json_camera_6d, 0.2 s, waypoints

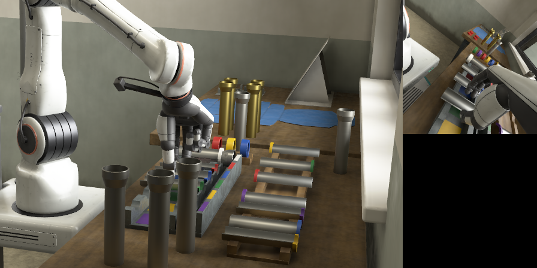R -61 79 1524, -4 97 22, 23 -21 95, 46, tips 21 33 177, 34 100 179, 9 101 179, -14 58 87, -31 57 77. Camera 495, 5 -97 -23
{"arm": {"position": [-0.061, 0.079, 1.524], "rotation": [-0.972, -0.094, 0.217, 0.232, -0.206, 0.951], "gripper": 0.046, "thumb": [0.021, 0.033, 0.177], "index": [0.034, 0.100, 0.179], "middle": [0.009, 0.101, 0.179], "ring": [-0.014, 0.058, 0.087], "little": [-0.031, 0.057, 0.077]}}

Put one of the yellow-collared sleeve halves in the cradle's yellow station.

{"arm": {"position": [-0.061, 0.073, 1.523], "rotation": [-0.972, -0.097, 0.216, 0.232, -0.207, 0.951], "gripper": 0.046, "thumb": [0.021, 0.032, 0.177], "index": [0.034, 0.100, 0.179], "middle": [0.009, 0.100, 0.178], "ring": [-0.014, 0.057, 0.090], "little": [-0.031, 0.058, 0.082]}}
